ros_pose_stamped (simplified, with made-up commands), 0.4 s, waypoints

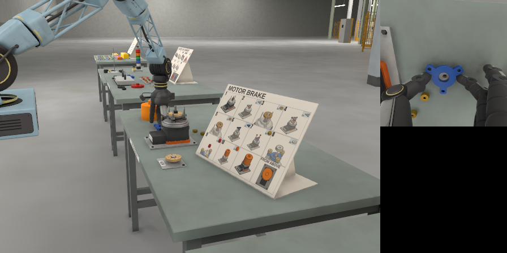R 709 372 28, 0 0 -100, 13 99 0, 60, tips 0 -42 176, 30 99 175, 0 41 178, -30 104 173. Base. Camera 186 -1097 472, 40 87 -28, 91 -42 0
pose: {position: {x: 0.7086, y: 0.3715, z: 0.0275}, orientation: {x: -0.064, y: -0.998, z: 0.001, w: 0.001}}
gripper: {position: 0.0599}
thumb: {thumb_x: 0.0000, thumb_y: -0.0425, thumb_z: 0.1757}
index: {index_x: 0.0303, index_y: 0.0989, index_z: 0.1747}
middle: {middle_x: 0.0000, middle_y: 0.0407, middle_z: 0.1777}
ring: {ring_x: -0.0303, ring_y: 0.1038, ring_z: 0.1729}
base: {forward: 0.0000, left: 0.0000, turn_left: 0.000}

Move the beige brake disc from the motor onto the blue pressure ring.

pose: {position: {x: 0.7083, y: 0.3708, z: 0.0343}, orientation: {x: -0.064, y: -0.998, z: 0.001, w: 0.002}}
gripper: {position: 0.0683}
thumb: {thumb_x: 0.0000, thumb_y: -0.0474, thumb_z: 0.1757}
index: {index_x: 0.0303, index_y: 0.1225, index_z: 0.1593}
middle: {middle_x: 0.0000, middle_y: 0.0449, middle_z: 0.1781}
ring: {ring_x: -0.0303, ring_y: 0.1174, ring_z: 0.1630}
base: {forward: -0.0001, left: 0.0000, turn_left: 0.000}
